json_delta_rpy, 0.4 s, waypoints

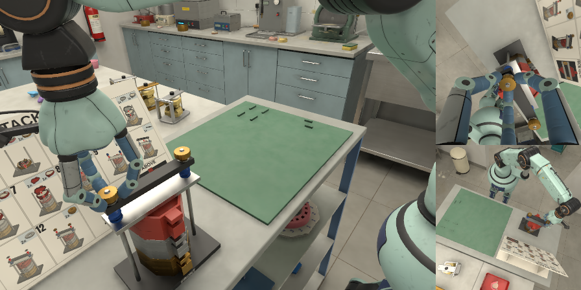R 366 490 224, 0 0 -100, 52 -85 0, 22, tips 0 -20 146, 15 10 146, -17 9 147. Base. Camera 49 588 476, 59 -61 -53, -74 -67 -5

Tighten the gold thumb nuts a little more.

{"arm": {"position": {"x": -0.3, "y": 0.4, "z": 8.2}, "rotation": {"roll": 0.0, "pitch": 0.0, "yaw": -0.5}, "grip": 0.22, "thumb": {"thumb_x": 0.0, "thumb_y": -5.9, "thumb_z": 0.3}, "index": {"index_x": 5.4, "index_y": 2.2, "index_z": 0.5}, "middle": {"middle_x": -4.7, "middle_y": 3.3, "middle_z": 0.6}}, "base": {"forward": 0.0, "left": -0.1, "turn_left": 0.0}}
